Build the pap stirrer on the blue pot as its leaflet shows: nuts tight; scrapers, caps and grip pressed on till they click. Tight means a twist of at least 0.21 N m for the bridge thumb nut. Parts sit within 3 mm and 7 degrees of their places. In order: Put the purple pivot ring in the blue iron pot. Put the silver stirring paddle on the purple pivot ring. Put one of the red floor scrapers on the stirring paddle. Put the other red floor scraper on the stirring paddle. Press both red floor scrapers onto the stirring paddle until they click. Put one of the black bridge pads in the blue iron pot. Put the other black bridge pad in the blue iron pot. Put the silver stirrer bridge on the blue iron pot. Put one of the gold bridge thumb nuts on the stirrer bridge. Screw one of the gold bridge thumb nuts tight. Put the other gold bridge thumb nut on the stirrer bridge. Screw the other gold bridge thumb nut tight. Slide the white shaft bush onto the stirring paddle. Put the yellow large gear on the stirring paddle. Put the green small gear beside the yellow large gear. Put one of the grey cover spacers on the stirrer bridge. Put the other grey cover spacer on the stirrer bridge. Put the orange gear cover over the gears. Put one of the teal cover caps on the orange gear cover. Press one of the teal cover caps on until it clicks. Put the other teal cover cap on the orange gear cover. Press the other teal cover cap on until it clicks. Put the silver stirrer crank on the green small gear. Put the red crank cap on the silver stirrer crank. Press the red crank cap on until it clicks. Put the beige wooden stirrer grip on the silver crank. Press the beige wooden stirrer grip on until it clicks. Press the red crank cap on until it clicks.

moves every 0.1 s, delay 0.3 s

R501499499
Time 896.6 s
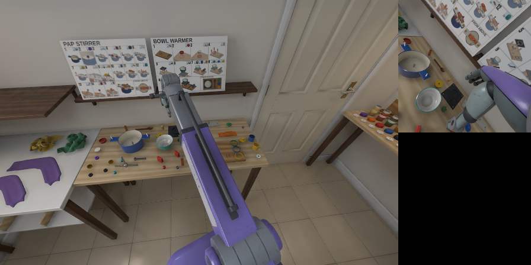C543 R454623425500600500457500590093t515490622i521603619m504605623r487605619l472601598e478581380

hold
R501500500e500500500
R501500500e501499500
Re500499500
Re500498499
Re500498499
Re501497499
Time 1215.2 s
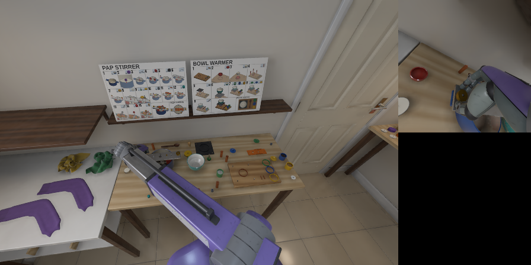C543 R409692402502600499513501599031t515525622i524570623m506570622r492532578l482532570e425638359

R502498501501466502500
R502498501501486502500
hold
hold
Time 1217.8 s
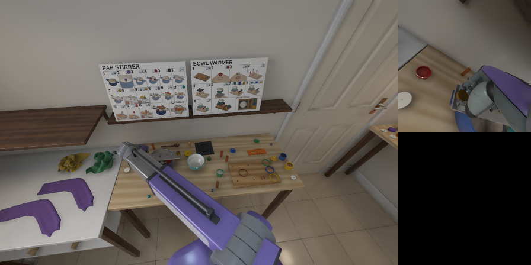C543 R409692402500600500517500598018t514530622i524563623m506563622r492528566l483531557e427638358

Rt505516495i498492498m500496499
Rt504515495i498492498m500497499
Rt503513496i498493499
Rt501505498i500497499m500499499r500500499
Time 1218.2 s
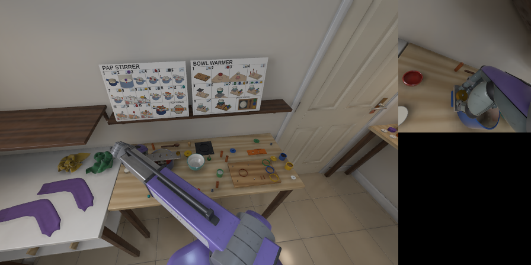C543 R409692402500600500537500593019t514530622i524563623m506563622r492529564l483531556e421638359

R501499500t499500500i500499500m500500499r500500501
Rt499500500i501500500r500500501
Rt500499500i500501500m500501500r500500499
Rm500501500r500500499
Rt500498500i499503500m500503501
Rt500496500i499508500m500506501r500500503l500500502
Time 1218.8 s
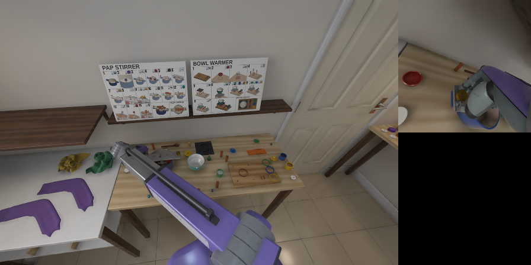C543 R409692402500600500538500593023t514527622i525565623m505564622r493529564l483531557e421638359

Rt501496500i499508500m501506501r499499505l500499506
Ri500504500m501503501r499501509l499500507
Rm501500500l499501510
Rt501500500i500498499r500501505
R501499500500498500500t500501500r500501503l500501503
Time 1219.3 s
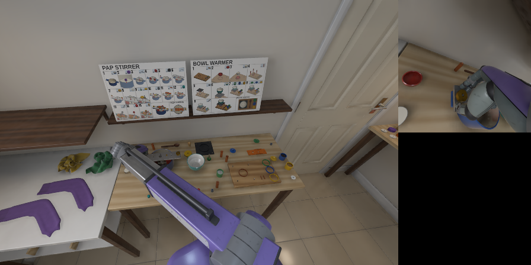C543 R409692402500600500538500593033t514524622i524572624m506570623r492529568l483530560e421638359

R501499500500483500500r500501503l501501502
R501499499499467500500l500501502
R502499499500457500500t500501500r499501502
R502499500500455501500t500501500l500501502
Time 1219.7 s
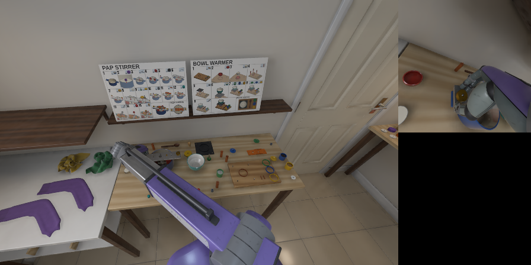C543 R409692402501600500534500594032t515523622i524570623m507570623r492530575l482531568e421638359

R502499500500455501500
R502499500500458501500t500501500
R502498500500471502500
R502498501500488502500
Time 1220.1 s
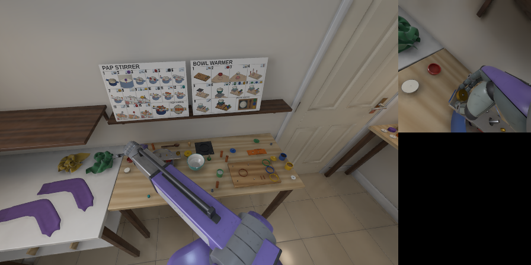C543 R409692402502600499475501597031t515525622i524570623m507570623r491531578l482532570e435637359

hold
hold
R501499500500500500500
hold
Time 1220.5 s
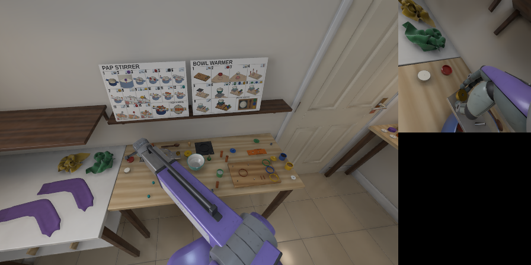C543 R409692402501600500444500583030t515525622i524570623m507570623r491531578l482533570e444637363

R501499499t500503500i500498500m500497500
Rt500505500i500496500m500495500
Ri500496500m500495500
Rt499500500i500495500m500495500
Rt500499500i500496500m500499500
Rt500501500
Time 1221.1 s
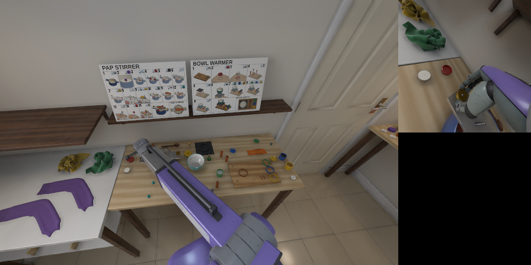C543 R409692402501600500444500583024t515528622i524568623m507566623r491531578l482533570e444637363

Rt501514496i499496499m499493498r500499498l501499499
Rt503527490i498490497m499487495r500499496l501499497
Rt503526489i498489496m499486494l502499496
Rt502525490i499488497r500499496l502500496
Rr500499496l502500496
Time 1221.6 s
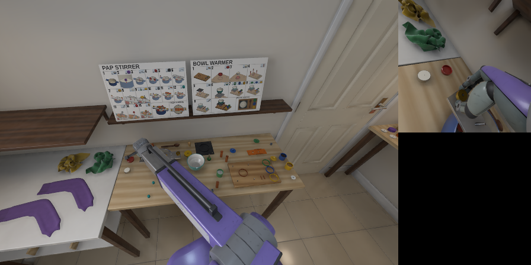C543 R409692402501600500444500583022t515528622i524565623m506565623r491531578l482532570e444637363

Rm500486494r500499496l501499496
R501499500500506500500i498489497r500499496l501499496
R501499500500517500500t502523491i498490497m499487495r500499496l500499496
R501499500500527500500t502522491i498491497m499488495r500499496l501500497
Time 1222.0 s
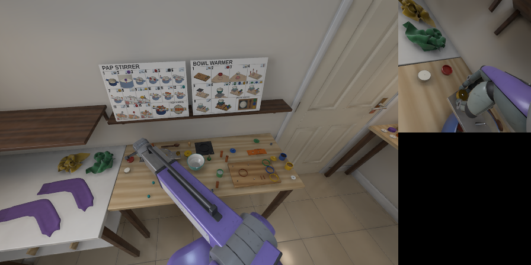C543 R409692402501600500444500583019t516530622i524564623m506564623r491530574l483532564e444637363

R501499500500531500500r500499496l500500497
R501499500501532500500t502525490i498489497m500486494r500500496
R502499500501531500500t503529487i498487496m499484493r500500496
R502499500500531500500t503531486i498486496m499483492
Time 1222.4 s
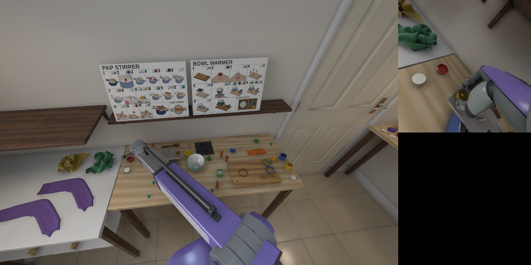C543 R409692402501600499463501593019t515530622i524563622m506564623r491529569l483530559e440637360

R501499500500531499500r500500497
R501499500500526499500t503530486
R501499500500514500500
Rt504528487i497489497m498484493r500501497
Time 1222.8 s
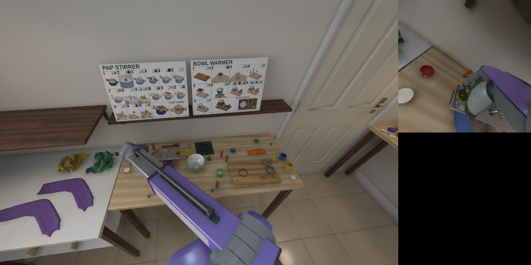C543 R409692402500600500508500600019t515530622i524563622m507564623r492528566l483531557e430638358

Rt504527488m498485493
Rt503525489i497490497m498486494
Rt501515495i499494498m500492497r500500499
Rt499501500i501499500m501499500r500500501l501500500
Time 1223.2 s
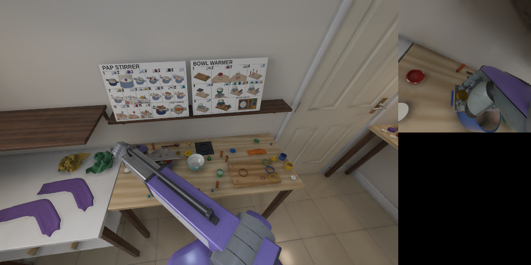C543 R409692402500600500531500595019t515530622i525563622m507564623r492528565l483531557e423638359

Rt499500500i501500500m501501500l501500500
Rt499500500l500500501
R501499500t500500499i500501500m500501500l500500501
Rm500501500l499500500
Rt500496499i500505500m500505500l500500499
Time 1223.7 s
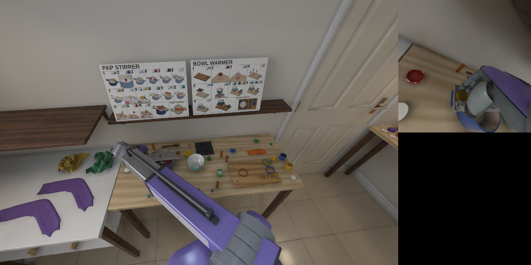C543 R409692402500600500531500595022t516528622i525564623m507565623r492529565l483531556e423638359

Rt499496500i500506500r500500503l500500506
Ri499504500r499501506l500500505
Rt499500500l500501510
R501499500500490500500t500501500m499500499l500501506
R501499499500468500500r500501503
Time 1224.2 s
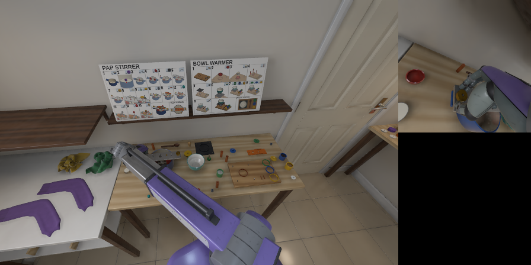C543 R409692402500600500531500595031t515524622i525569623m507570623r492529567l482530559e423638359

R502499499500451500500m499500500r500501503l500501502
R503499499500445501500r500501503l500501502
R502498501500454501500r500501503l500501502
R502498501501475501500i500502500r500500503l500501504
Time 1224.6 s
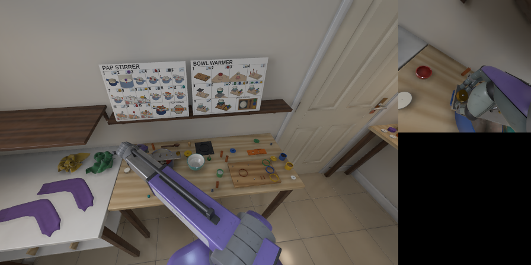C543 R409692402501600499502501600031t515524622i524570623m506570622r491530573l482531566e428638358

Rt500505499i500499500m500497499r500500501l501500503
Rt500501500i500501500m500499500r500500501l501500503
Rt500502500m500499500
Ri500499500m500498500
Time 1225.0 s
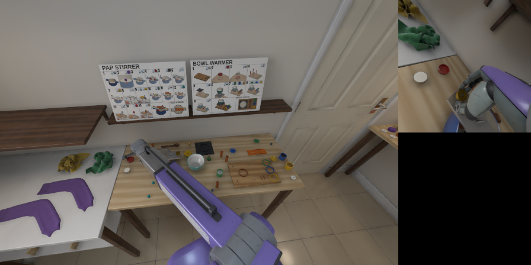C543 R409692402501600500451500587031t515525622i524571623m506570623r491531577l482532569e442637361

Rt500503500i500495500m500495500
Rt500504500i500492500
Rt500499500i500497500m500496500
Ri500496500m501500500
R501499500t501511497i499496499m500495498r500500498l500500499
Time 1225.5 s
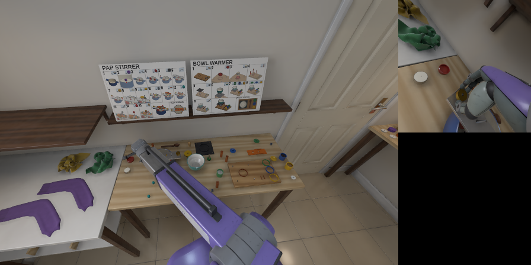C543 R409692402501600500452500587026t515527622i524569623m506567623r491531578l482532570e443637361

Rt502525491i498489497m499488495r500499496l501500497
Rt504535484i497483494m499483492l502499496
Rr500499496l502499496
Ri498483495m500483493r500499496l502499496
R501499500500506500500r500499496l501499496
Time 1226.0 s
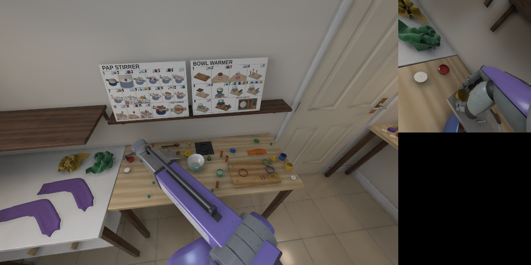C543 R409692402501600500452500587021t515529621i524564623m506564622r491531577l482532569e443637361

R501499500500519500500m499483492r500499496l501499496
R501499500500529500500t503532485i497484495r500499496l501500497
R501499500500533500500t504530486i497485495m498483492r500499496l501500497
R501499500500534500500t504528488i497487496m498485493r500499496
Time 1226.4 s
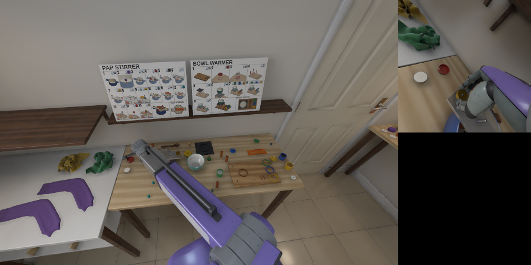C543 R409692402501600500454500589019t516530621i524563623m507564623r492530573l484530564e442637361

R501499500500534500500t504526489i498489497m498486494r500499496l500500498
R501499500500528500500t503524490m498487494r500500496
R501499500500515499500t503523491i498490497m499488495r500500496l500501499
hold
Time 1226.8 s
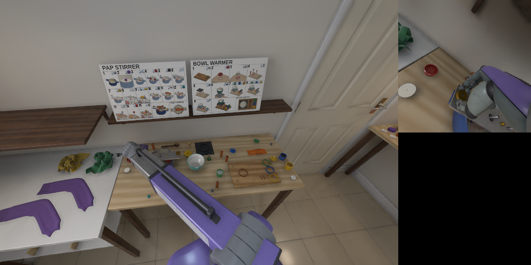C543 R409692402500600500497500600019t515530621i524563622m507564623r492529569l484530559e432637358

Rt504525489i498488496m499486494r500500497l500501499
Rt504527488
Rt504529487i498486496m499484493
Rt503525490i498488497m500487495
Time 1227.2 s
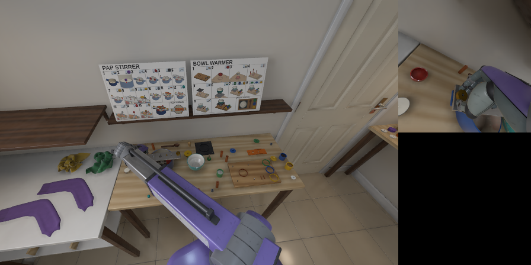C543 R409692402501600500522500597019t515529622i523563622m506564623r492528566l483530557e425638358

Rt501510497i499496499m500495498r500500499
Rt500499500i500501500m500501500r500500501
hold
Ri500501500m500501500
Rt500500499i500501500m500501500
Rt500498500i500503500m500503500r500500499
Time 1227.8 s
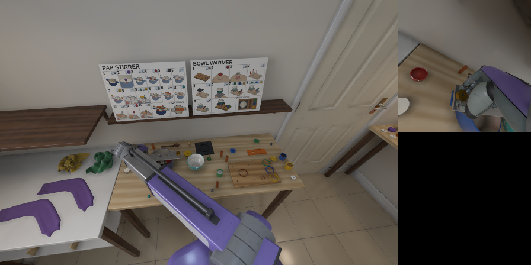C543 R409692402501600499522500597022t515528622i523565623m506565623r492528565l483531556e425638358

Rt500497500
R502499500500498501500
R501499500500482501500m500502500r500500503l500500502
R501499499500462500500l499501505
R502499499500452500500t500501500i500501500r499502509l499500506
R502499500500452501500l500500509
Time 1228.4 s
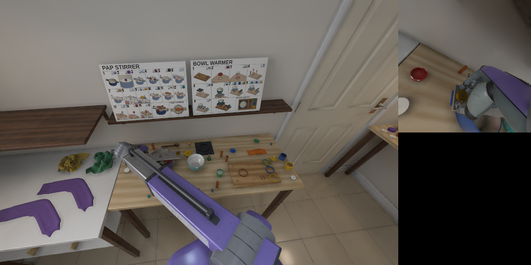C543 R409692402501600499522500598028t515525622i524568623m506568623r492528565l483531556e426638358

R501498500501468501500i500501500m501501500r499502507l500501508
R501498500501487502500l500501506
R501499500500497501500i500501500r500501502
Rr500500501l500501502
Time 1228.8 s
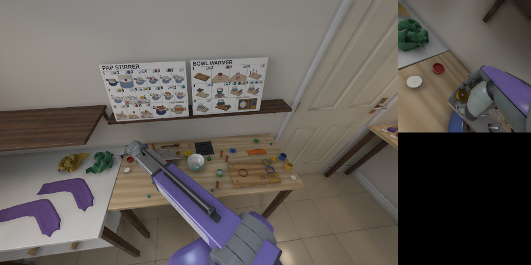C543 R409692402502600499462501592029t515525622i524569623m506569623r492530573l482531563e440637361

Rt500501500m500499500r500500501l500501503
Rt500504500i500497500m500495500r500500501
Ri500494500
Rt500504500i500492500m500495500l500500501
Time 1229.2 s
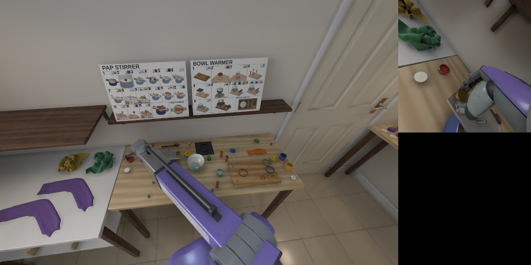C543 R409692402501600500451500587030t515525622i524570623m507570623r491531577l482532569e443637362

Rt500499500i500497500m500495500
Rt501504499i499500500m500498499r500500499
Rt502518494i499494498m499492497r500499496l501499498
Rt504530487i498487496m499487493l501499496
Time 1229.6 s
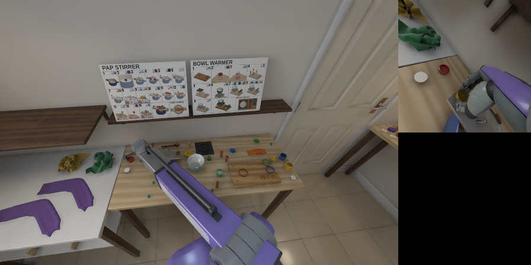C543 R409692402501600500451500587023t515527622i524565623m507565623r491531579l482532570e443637362

Rt503525490i499489497m499489495r500499496l502499496
Rm499488495r500499496l502500496
R501498500500502500500i498489497r500499496l502500496
R501498500500512500500t502523491r500499496l501499496
R501499500500525500500i498489497r500499496l500499496
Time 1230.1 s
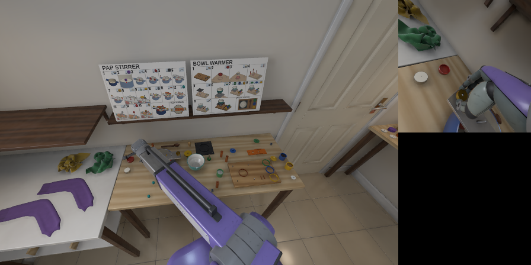C543 R409692402501600500451500587019t515530621i524564622m506564622r491530575l483531567e443638362

R502499500500532500500t503525490i498488497r500499496l500499496
R501499500500534500500t504528488i498486496m500486494r500499496
R501499500500534500500t504531485i498484495m500485493r500499496l501500498
R501498500500532500500t505532485i498483495m500484493r500500496l500501498
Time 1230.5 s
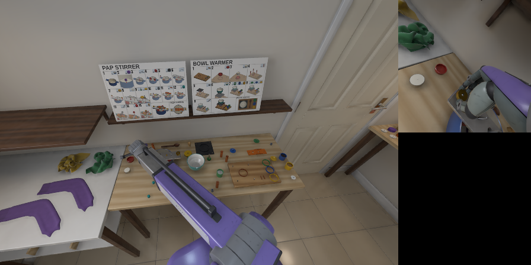C543 R409692402501600500467500595019t515530621i523564622m505563622r492529571l484530562e439638360

R502498500501522499500r500500496
hold
Rt506531485i496485495m501486493r500500497
Rt505528488i496487496m501488495
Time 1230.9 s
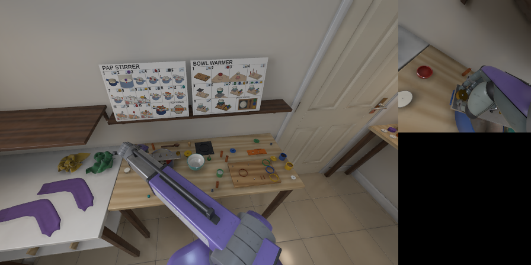C543 R409692402500600499514501599018t513530621i524563622m505563622r492528567l484530558e428638358

Rt504522491i497490497m501491496
Rt501509498i500496499m500496499r500500499
R501499500t499500500i501499500m499500500r500500501
Ri501500500
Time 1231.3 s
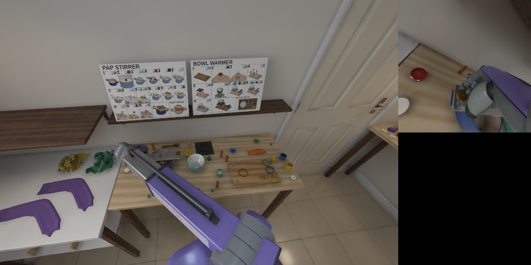C543 R409692402501600500522500598018t514530621i524563623m505562622r492528565l483531556e426638358

Rt500500499m499501499
Rt500500499i500501499
Rt500498500i500503500m500503500
Rt501495500i499506500m501506500r500500503l500500502
R501499500500498500500i499506501m501506501r500500505l499501505
R501499500499482500500t501498500i499503500m502503500r499502508l499500506
